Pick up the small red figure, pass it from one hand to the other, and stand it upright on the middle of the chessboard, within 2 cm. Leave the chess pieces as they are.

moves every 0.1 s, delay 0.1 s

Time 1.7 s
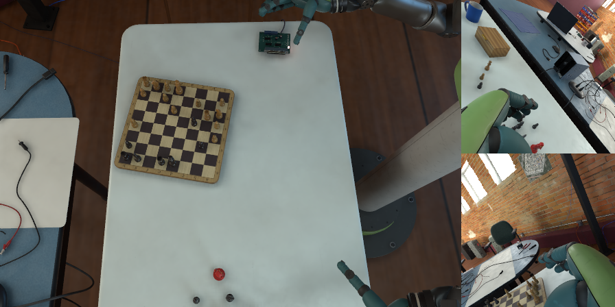C570 R531685406433536436427482566096t515488623i521606624m504606625r487607622l472604602e659708428 L544674245425537555551480584096t515512623i521394624m504394625r487393622l472396602e657707255

hold
Lm500502500
Li498500500m500519499r500511501l500502501
Li496500500m500544485r500542494l502524507
Li495500500m502556462r502564467l506554496
Lm502543456r503552448l507562468
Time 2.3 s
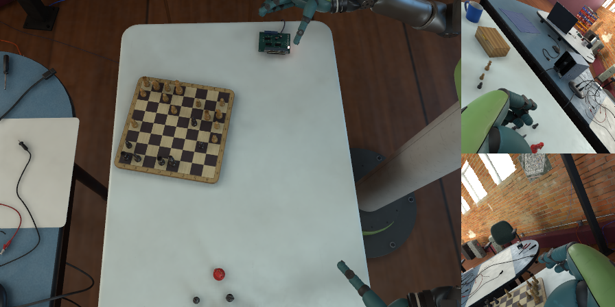C570 R531685406433536436427482566096t515488623i521606624m504606625r487607622l472604602e659708428 L544674245425537554551480584087t515512623i518395624m504426618r487421621l473409608e657707255

Li498500500m502519468r502524454l504539454
Lr501504475l502512462
Lm500501494
Lm500500495r500500498
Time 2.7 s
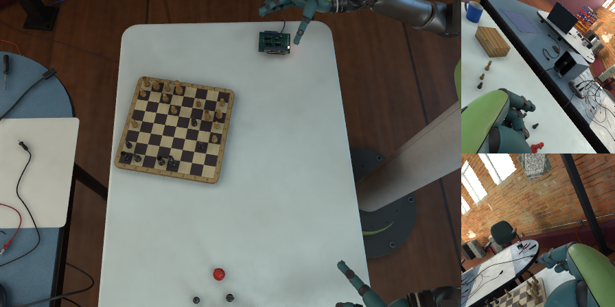C570 R531685406433537436427482566096t515488623i521606624m504606625r487607622l472604602e659708428 L544674245425537554551480584071t515512623i516395624m506456579r490460569l478461563e657707255

Rm500498500 Lr500500498l500500498
Ri498500500m500481499r500489501l500498501
Ri496500500m500456485r500458494l502476507
Ri495500500m502444462r502436467l506446496
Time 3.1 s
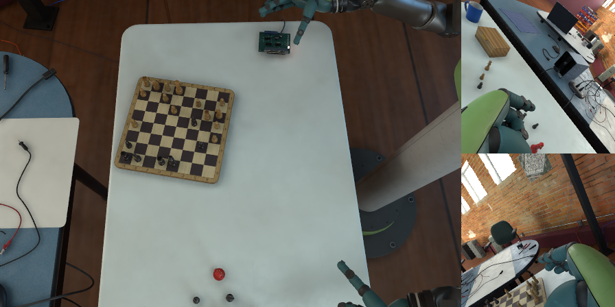C570 R531685406433537436427482566096t515488623i520606624m504595625r487600622l472603603e659708428 L544674245425537554551480584072t515512623i516395624m506456574r490460566l478461560e657707255

Rm502457456r503448447l507438468
Ri498500500m502481468r502477454l504461454
Rr501496475l502488462
Rm500499494r500500493
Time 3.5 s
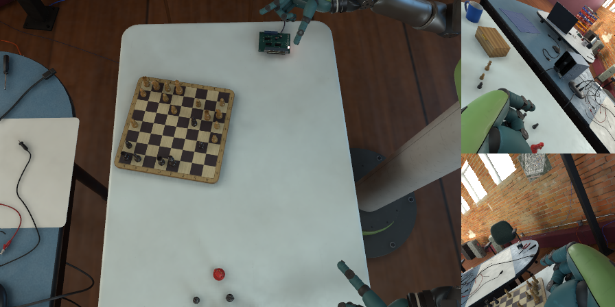C570 R531685406433537436427482566071t515488623i516604624m506544580r490541571l478538570e659708428 L544674245425537554551480584072t515512623i516395624m506456574r490460566l478461560e657707255

Ri499499500m500500495r500499497l501500495
Rt500506501i499494501r500500498l500500498 L495503500499501499500t500494501i499505501
Rt500511501i500489501 L488509500497502498500t500489501i499511501
Rt500512501i500486501l500500499 L478516499495503496500t500488501i500511501
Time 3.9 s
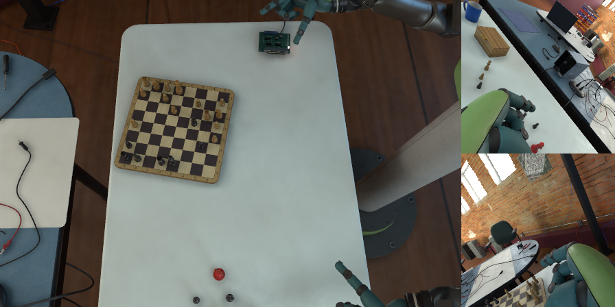C570 R531685406433536436427482566066t515491624i515601625m506544575r490540566l479539560e659708428 L542675245426539555551480583067t515509624i515398625m506456574r490460566l478461560e656707255

Rt500513500i500487500 L469523499492504494500t500487500i500512500
Rt500513500i500487500 L464528499489505493500t500487500i500513500
Rt500513500i500488500 L463530500488506492500t500487500i500513500
Rt500514500i500487500 L463532500487507491500t500496500i500503500
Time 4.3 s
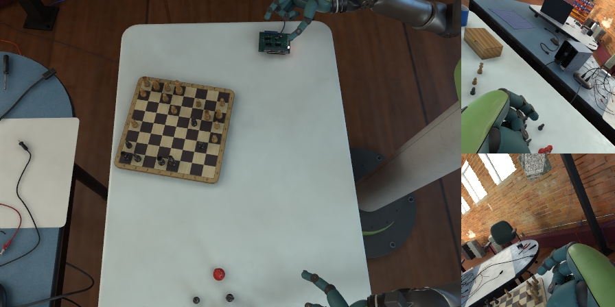C570 R531685406433537436427482566042t515507624i515584625m506544574r490540566l478539560e659708428 L529686245434552554556487582042t515493624i515414625m506456574r490460566l478461560e648705250

Rt500512500i500494500 L464533500487507491500t500486499i501512499m500500498r500499498l501500498
Ri500495500 L466533501487507491500t500499500i500503500m501500500r500499500l501500500
Rt500501500i500497500 L467534502487507491500t500497500i500504500m500500501
Rt500502500 L467536503487507491500t500493499i500509499m500500501r500500501l500501500
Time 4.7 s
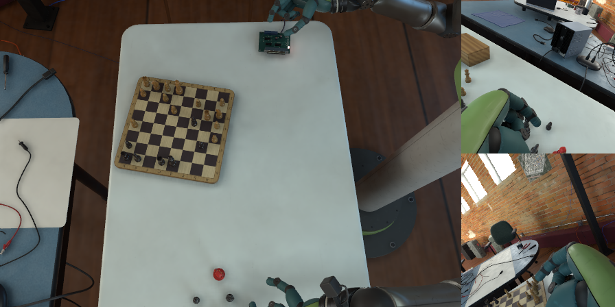C570 R531685406433537436427482566024t515520624i515575625m506543574r490540566l478539560e659709428 L514701246448570549564494577029t515484624i515423625m506456574r490459565l479461559e635702245

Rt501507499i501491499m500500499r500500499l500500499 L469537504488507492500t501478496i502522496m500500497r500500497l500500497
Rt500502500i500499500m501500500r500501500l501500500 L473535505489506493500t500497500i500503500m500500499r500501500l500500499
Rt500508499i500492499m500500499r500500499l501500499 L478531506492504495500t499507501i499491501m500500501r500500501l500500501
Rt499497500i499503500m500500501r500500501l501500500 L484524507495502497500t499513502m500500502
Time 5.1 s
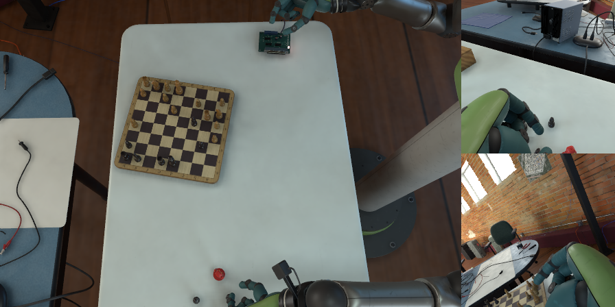C570 R531685406433537436427482566018t516524624i516570625m506543574r490540566l479539559e659709428 L502717248461583540571499571013t516473623i516434624m506457573r490460565l479461558e623699244

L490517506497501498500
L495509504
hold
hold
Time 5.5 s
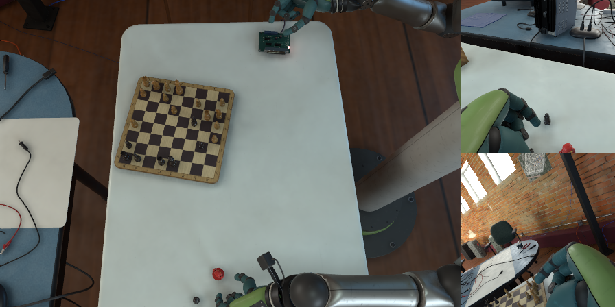C570 R531685406433537436427482566021t515522624i515572625m506543574r490540566l479539559e659708428 L498723250464585538572500570028t515483624i515423625m506457574r490460566l479461560e618699247

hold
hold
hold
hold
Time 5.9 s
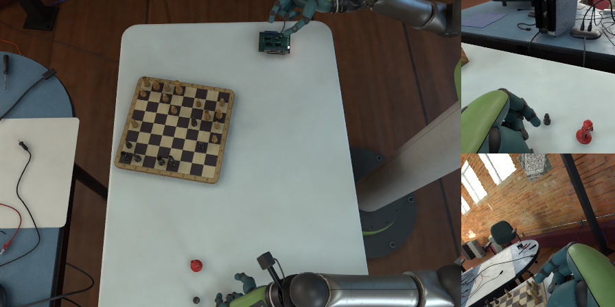C570 R531685406433536436427482566021t515521624i515572625m506543574r490540566l479539559e659708428 L498723250463585537572500570029t515484624i515423625m506457574r490460566l479461560e618699248

L493505502501499501500t500497500i500501500
L484510506502498502500t500494500i500504500
L475516510504498504500
L472520512505497506500t500495500i500504500
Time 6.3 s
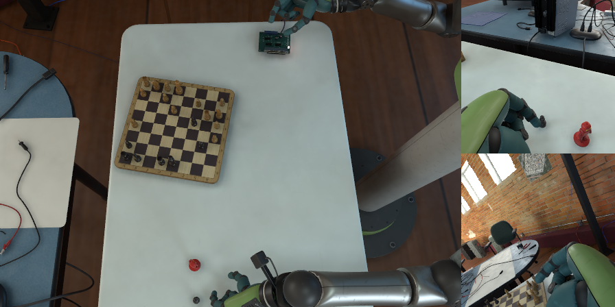C570 R531685406433537436427482566021t515521624i515572625m506543574r490540566l479539559e659708428 L493726252461583539570500571024t515480624i515425625m506457574r490460566l479461560e615700250

L473524514505496506500t500496500i500504500
L477526515504497505500i500504500
L481525514502498503500t500498500
L485522512t501487497i501512497m500500498r500500498l500499498
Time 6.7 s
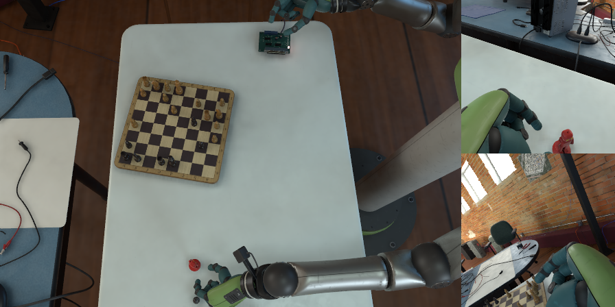C570 R531685406433537436427482566021t515521624i515572625m506543574r490540566l479539559e659708428 L482736258454578543568500574017t515476624i515430625m506457574r490460566l479461560e608700259

L489518510t500498500i500502500m499500500r500500499l501500500
L491515508t501490498i501509498m500500498r500500498l500500498
L493511506t499507502i499495502m500500501r500500501l500500501
L495508504t500506501
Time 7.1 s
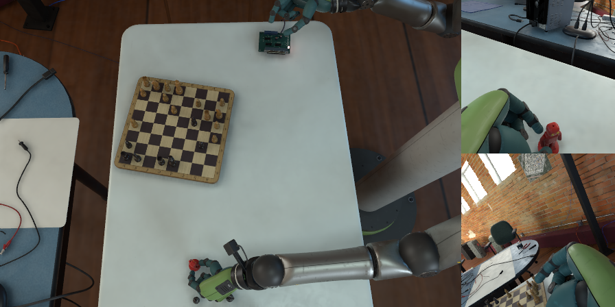C570 R531685406433537436427482566021t515521624i515572625m506543574r490540566l479539559e659708428 L477743262453577543567500574006t515468623i516437624m506457573r490460565l479461559e602699264

L498505502
hold
Li500499500
hold
Lt500496500i500504500
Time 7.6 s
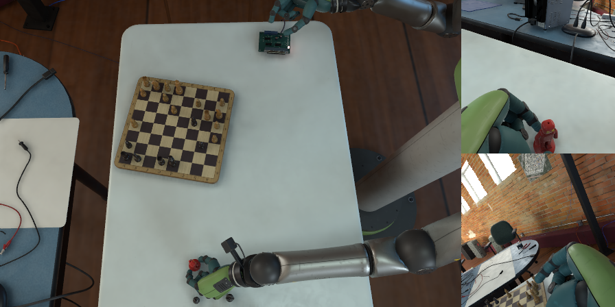C570 R531685406433537436427482566021t515521624i515572625m506543574r490540566l479539559e659708428 L476745263453577542567500574016t515475624i515431626m506457574r490460566l478461560e600699266

Lt500495500i500506500
Lt500495500
Lt500495500i501506500
Lt500496500i501506500
Lt500496500i501506500
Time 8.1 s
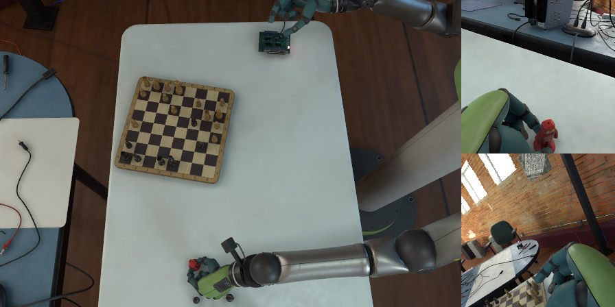C570 R531685406433537436427482566021t515521624i515572625m506543574r490540566l479539559e659708428 L476745263453577542567500574008t515470624i515437626m506457574r490460566l478461560e601699266

Lt500496500i501506500
Lt499496500i500506500
Lt499496500i500506500
Lt500497499i500504498
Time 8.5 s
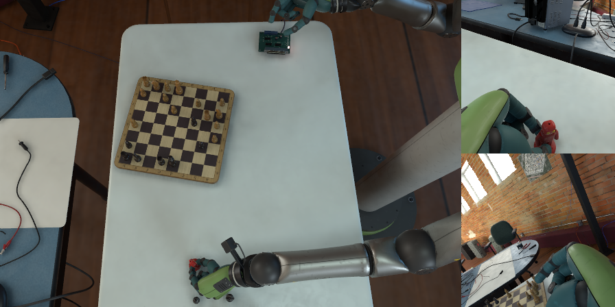C570 R531685406433537436427482566021t515521624i515572625m506543574r490540566l479539559e659708428 L476745263453577542567500574000t515466625i516444626m506457574r490460566l478461560e601699266

Lt501492497i501509496m500500499r500500498l501500499
Lt502486495i503514494m500500497r500500497l501500497
R499500499 L500499500t502484495i503515494
R495500491501498499500 L500494500t502485495m500500497r500500497
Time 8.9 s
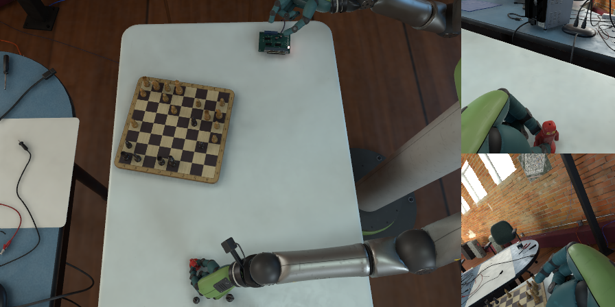C570 R531685406433537436427482566021t515521624i515572625m506543574r490540566l479539559e659708428 L476745263453577542567500574000t515464624i516446625m506457573r490460564l479461559e601699266

R489500481502497498500 L500489500i502515494m500500497r500500497l501500498
R482499470504495498500 L500483501500501500500t502491497i501510496m500500497l501500498
R477499461505492497500 L500478502501503500500t502494498i500508497m500500497r500500497l500500498e502497489
R475499457506490495500 L500474504501507500500m500500497l500500498
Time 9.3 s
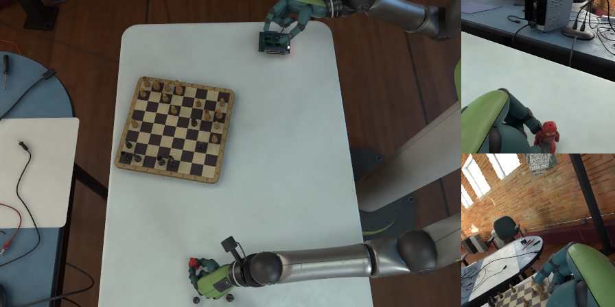C570 R527685398437540434424482562021t515521624i515572625m506543574r490540566l479539559e652710426 L476740263453577543567500574000t515463624i518446626m506456569r490460561l479461556e601699265

R474500455506489495500 L500471506500511500500t501493498m500500497r500499497l500500498
R474500455507489495500 L500471511500513500500t501490497i501510496m500500497l500499498
R474501455507489494500 L501473515500514500500t502488497i502512496r500499498l500499498
R473501455507488494500 L502477518501514500500t502487496i502513495m500499498
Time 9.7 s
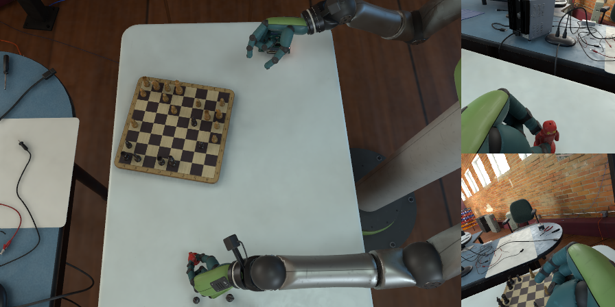C570 R516686379451550429414483548021t515521624i515572625m506543574r490540566l479539559e631710423 L477729266459577549577500564000t515464624i516446625m506456565r490459558l479460553e601696258

R473502455507488494500 L503482520501514500500t503485495i503515494r499499499l500499499
R473503454508488494500 L503485523500515500500t502487496i502513495r499499499l500499499
R474503454508488494500e451481489 L503488523500515500500t502486495i502515494m500499499
R474503453507488495500e449474496 L503490525501515500500t502484494i502517493r500499499
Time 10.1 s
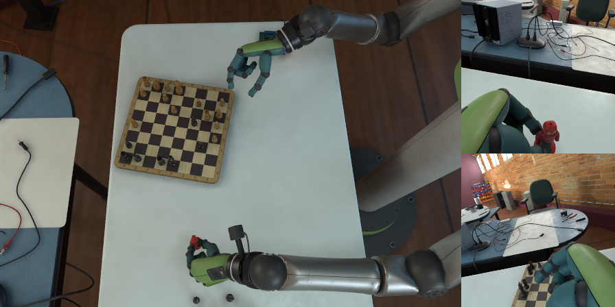C570 R505687359469562428405487530021t515521624i515572625m506543574r490540566l479539559e610705418 L478721275471577556589500546000t515464624i517446626m506455563r490458557l478459552e600693254

R475505455507488495500e450469498 L503493526501514500500
R475507454507489494500e450463498 L503494527500514500500t502487495i502514494r500499499
R475508453507489494500e450458495 L504496528500514500500t502489496i502513495
R476510456506490495500e458461484 L504497527501513500500t502494498i501507497
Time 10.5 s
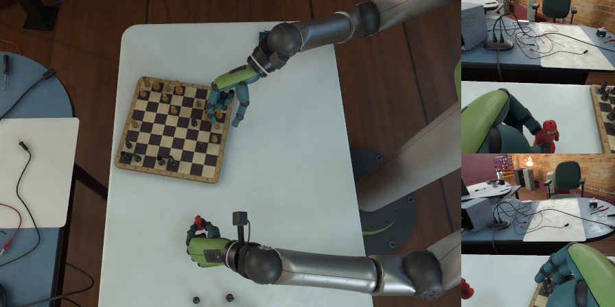C570 R494690338487571431401493511021t515521624i515572625m506543574r490540566l479539559e587692416 L481717287483577561597500526000t515463624i516446626m506455563r490457556l478459551e597691254

R477511457505491496500e468469470 L504497528501513500500t502493498
R482513461504494497500e479479466 L503498524500511500500
R488514467502496498500 L503499521500508500500i501507498m500501501r500500501
R493513477501498499500 L503500516500506500500
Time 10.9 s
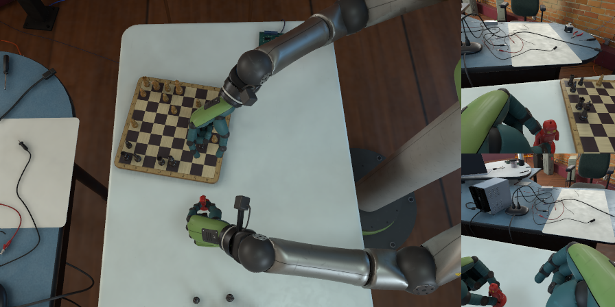C570 R485695320501577437400499497021t515521624i515572625m506543574r490540566l479539559e573678406 L483716298495577563600500508000t515464624i516446625m506455563r490457556l478458551e593690257

R497510486 L502500512500504500500
R499506493 L501500506
L500500502500501500500
hold
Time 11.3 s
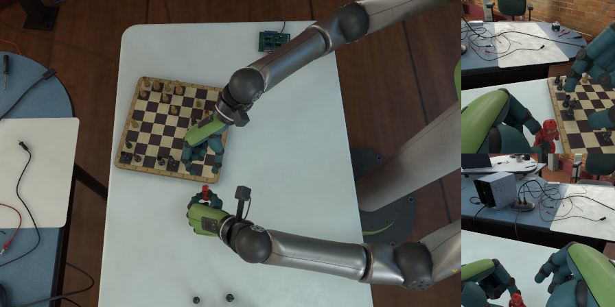C570 R483699313503578437400500495021t515521624i515572625m506543574r490540566l479539559e571676399 L484716304499577563600500502000t516464624i516445626m506456564r490457557l478458551e592690258

L500500500
R500501500t500502500i500499500
R500504496499502500500t500505500i500497500
R501508492497503499500
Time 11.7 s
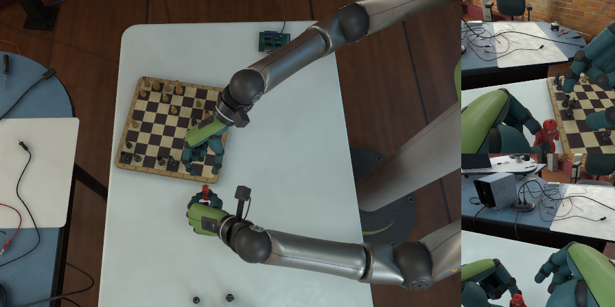C570 R483699313503578437400500496020t515522624i515572625m506543574r490540566l479539559e572676399 L484716304499577563600500501000t516464624i516445626m506456564r490457557l478458551e592690258

R502511489496504498500t500499500i500501500
R501512489497505497500t501503500i501496500m500500499r500500499
R501512489498504498500t500500501i500499500m500501500r500501500e502502491
R500511491t500502500i500498500m500500499e500499495
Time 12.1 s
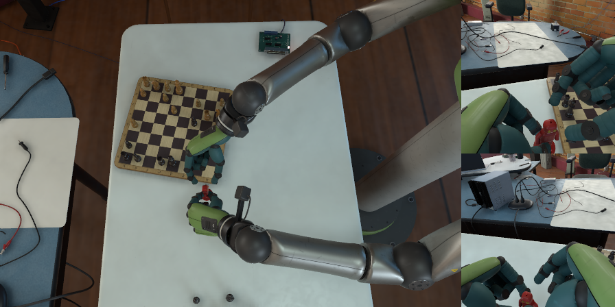C570 R484704308501575433400504502016t515525624i516569625m506543574r490540566l479539559e573678395 L484716304499577563600500501000t516464624i516445626m506456564r490457557l478458551e592690258

R500508493499501500500t501509498i501492498m500500498r500501498l500500498e498497498
R500505494t500503500i500499500m500500501r500499500l499500500e498497499
R500503497t500507499i500495499m500500499r500500499l500500499e498498500
Rt500495501i499504501m500500502r500500501l500500501
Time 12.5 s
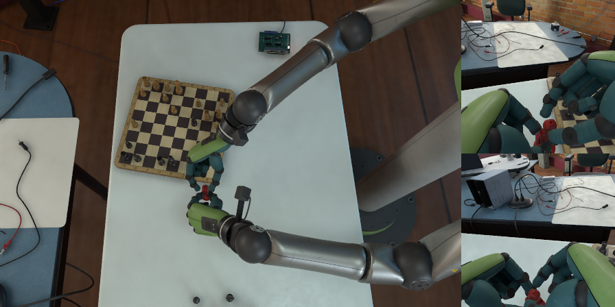C570 R484707305501574433400504503009t516531624i516565624m506543573r490540565l478539559e573677393 L484716304499577563600500501000t516464624i516445626m506456564r490457557l478458551e592690258

Rt500495501m500500501
Rr500500501
Rt500502500i500499500
Rt500506500i500497500
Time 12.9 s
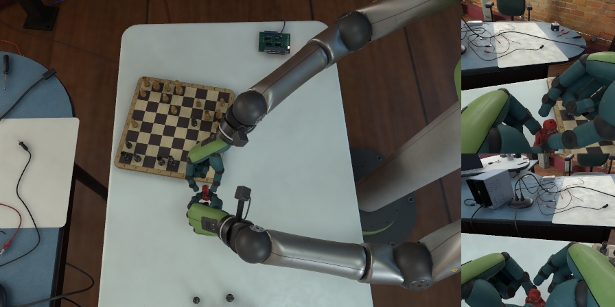C570 R484707305501574433400504503014t515526625i515568625m506543574r490540566l479539559e573677393 L484716304499577563600500501000t516464624i516445626m506456564r490457557l478458551e592690258

Lt500493498i501508497
Rt500505500i500497500
Rt500504500i500497500
Rt500504500i500496500
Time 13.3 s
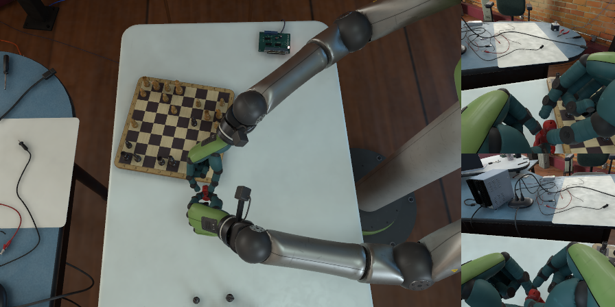C570 R484707305501574433400504503006t516533625i516565625m506543574r490540566l479539559e573677393 L484716304499577563600500501000t515464624i516446625m506456564r490457557l478458551e592690258

Rt500505500
Rt499499500i500496501
Ri500496500
Rt500506498i501496499m500500499
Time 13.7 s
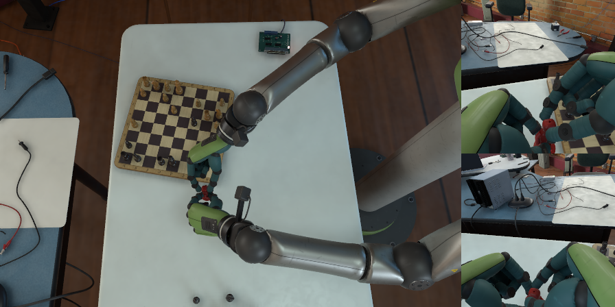C570 R484707305501574433400504503003t515534625i516561626m506543574r490540566l479539559e573677393 L484716304499577563600500501000t515464624i516446625m506456564r490457557l478458551e592690258

Rt501514496i501493497m500500497r500500497l500500498
Rt502519494i502490496l501500497
Rt501516495i501488496m500500497r500500497
Ri502487495m500500497r500500497l501501497
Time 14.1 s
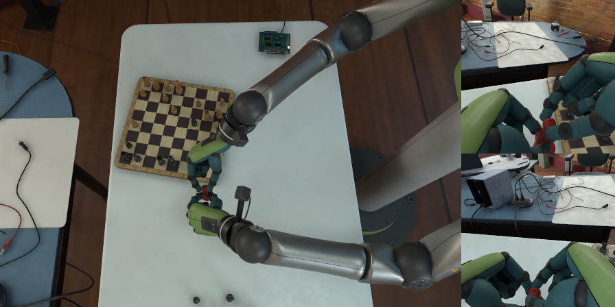C570 R484707305501574433400504503000t516537624i516561625m506544572r490540563l479539557e573677393 L484716304499577563600500501000t515464624i516445626m506455564r490457557l478458551e592690258

Ri502486495m500500497r500500497
Rm500500497l500500498
Rm500500497r500500497l500500498
Lt500495499i501506498
R500499500m500500497r500501497l500501498 Lt500498499i500502499
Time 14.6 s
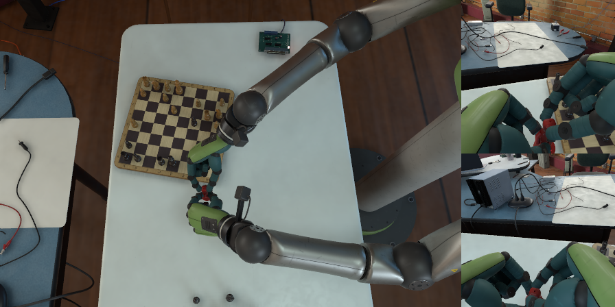C570 R484707305501574433400504503000t515537624i516560625m507544568r490540560l479540554e573677393 L484716304499577563600500501000t515464624i516445626m506455564r490457557l478458551e592690258

Re497497503 L500499500t500501500i500499500
Rm500500497l500501498 Li500499500
Rt502514495r499501499 Lt500502500i500498500
Lt500503500i500498500
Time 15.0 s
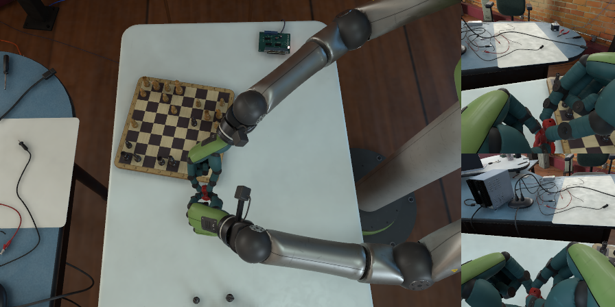C570 R484707305501574433400504503000t515537624i516561625m507544564r491541557l478541552e572676394 L484716304499577563600500501001t515465624i516444626m506455564r490457557l478458551e592690258

R499500502500501500500m500501498r499501499l500501499 L500499499t500506500i499493500m500500502r500501501l500501501
R496499510500503500500e498497508 L500497492t500511500i499487500m500502504r500502503l501502503
R492498519501505500500e497498514 L501494484t500512501i499486500m500503505r500503504l501502505
R487498532501509500500e500501518 L503490473t500508501m500501506r500501506
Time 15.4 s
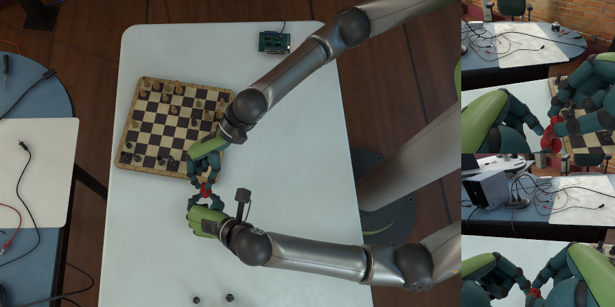C570 R482707308499574433400504506001t515537624i516561625m507545562r490542556l478542551e572676396 L484715301499577563600500501012t515473624i515435626m507457567r490459559l478460553e592689258

R484498541501513500500e503504520 L506486465t500503500
R482500546502516500500e504505519 L514485461m500498505r500500504l500500502
R481500548502518501500e504505517 L521485459m500500502
R481501546502519501500e504504514 L525489465m500500502r500500502l500500502
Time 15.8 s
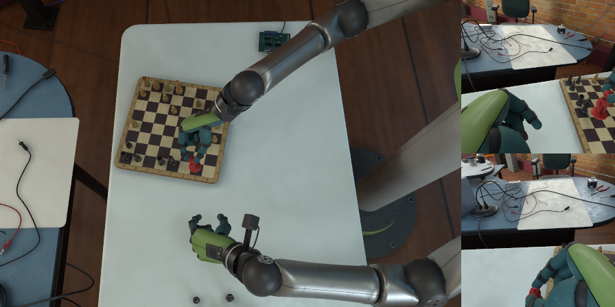C570 R475706326485576436404503526001t515537624i516561625m507545562r490542556l478542551e572677404 L488709286499577563600500501021t515478624i515427626m507457573r490460564l479461557e595687250

R481502546502519500500 L526491473l500500502
R481503547502519500500 L522495482r500500501
R481505547502518500500 L516497489
R481511546502517500500 L507499495
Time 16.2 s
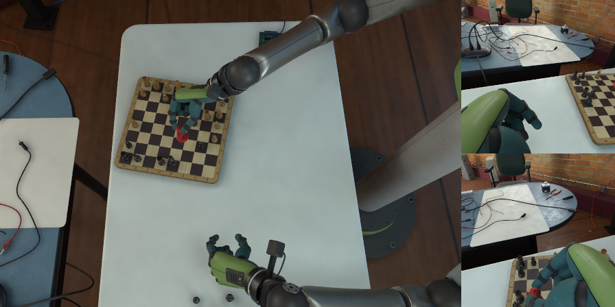C570 R466707347468577445415502552001t515537624i516561625m507545562r490542556l478542551e574679409 L498706275499577563600500501021t515478624i515427626m507457574r490460566l478461559e605688240

R482518542502515500500 L502500499
R487528530501510501500e501501499
R493535516501505501500e502503496
R497535507
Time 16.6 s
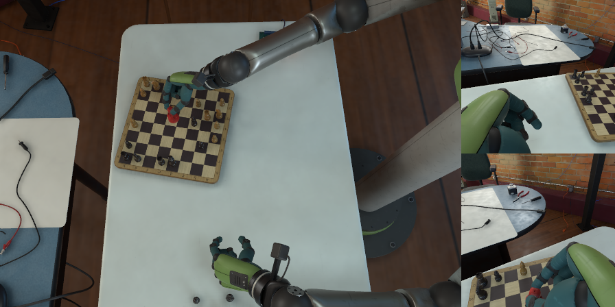C570 R459717363458578453426500567001t515537624i516561625m507545562r490542556l478542551e574679409 L499706275499577563600500501021t515478624i515427626m507457574r490460566l478461559e607688239

R499530502 L500500500
R500521501
R501514500
R500507500
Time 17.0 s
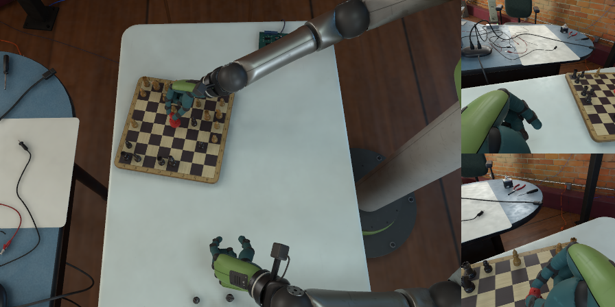C570 R459728364458578454426500567001t515537624i516561625m507545562r490542556l478542551e575681406 L499706275499577563600500501021t515478624i515427626m507457574r490460566l478461559e607688239

R500503500
hold
hold
R500501499
R500503499
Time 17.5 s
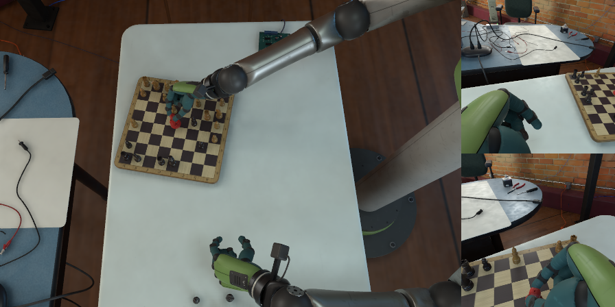C570 R459729364458578454426500567001t515537624i516561625m507545562r490542556l478542551e575681405 L499706275499577563600500501021t515478624i515427626m507457574r490460566l478461559e607688239

R499505499
R499505500
R500505500
R500505499
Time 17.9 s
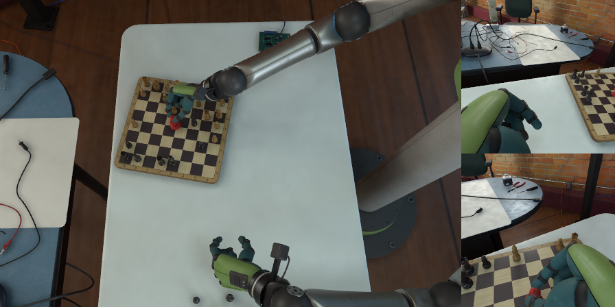C570 R459731364458578454426500567001t515537624i516561625m507545562r490542556l478542551e575681404 L499706275499577563600500501021t515478624i515427626m507457574r490460566l478461559e607688239

R500505499
R500504500
R500503501
R500504501
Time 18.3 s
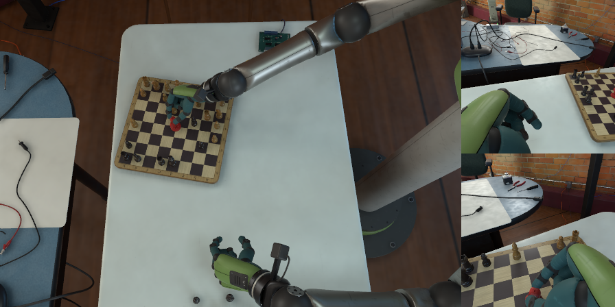C570 R459733363458578454426500567001t516537624i516560625m507545562r490542556l478542551e575681403 L499706275499577563600500501021t515478624i515427626m507457574r490460566l478461559e607688239

R500500500
hold
hold
hold
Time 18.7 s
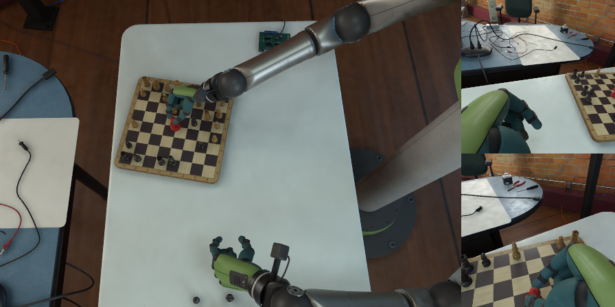C570 R459733363458578454426500567001t516537624i516560625m507545562r490542556l478542551e575681403 L499706275499577563600500501021t515478624i515427626m507457574r490460566l478461559e607688239

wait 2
R500500501t501512496i502489496r500501500
Rt501505499i501495499
Rt500499500i500501500r500499500
Rt500499500r500499500
